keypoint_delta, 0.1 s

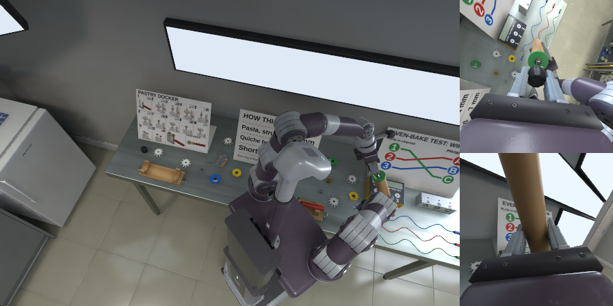R 637 1228 500, 72 -22 66, 52 -46 -72, 44. L 528 1046 546, 46 86 -21, -3 -22 -97, 34. Base. Camera 1474, -2 86 51, 100 2 0

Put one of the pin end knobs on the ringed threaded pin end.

R500499500505496493494505507 L510509496502500507501497488 B500500500
